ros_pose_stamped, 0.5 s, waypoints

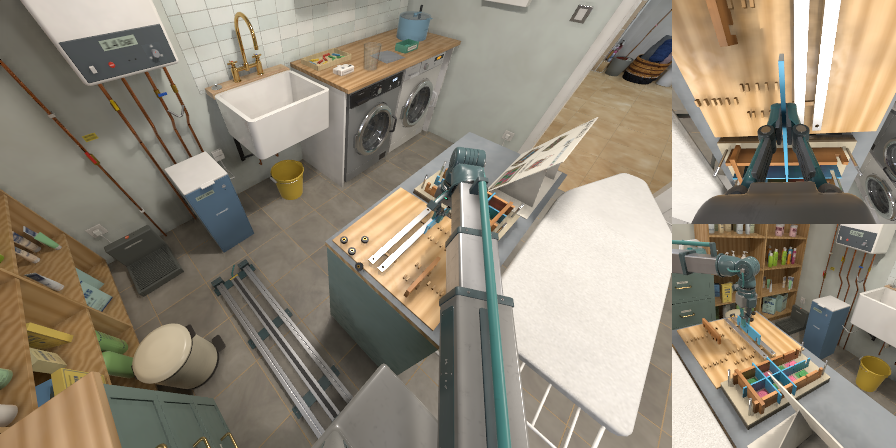R 618 375 977, -1 0 -100, 1 100 0, 4. Base. Camera 6 225 1613, 42 45 -79, 73 -68 0
pose: {position: {x: 0.6176, y: 0.3748, z: 0.9772}, orientation: {x: -0.007, y: -1.000, z: 0.001, w: 0.003}}
gripper: {position: 0.0038}
base: {forward: 0.0000, left: 0.0000, turn_left: 0.000}

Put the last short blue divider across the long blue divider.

pose: {position: {x: 0.8261, y: 0.4270, z: 0.9735}, orientation: {x: -0.016, y: -1.000, z: -0.002, w: 0.002}}
gripper: {position: 0.0000}
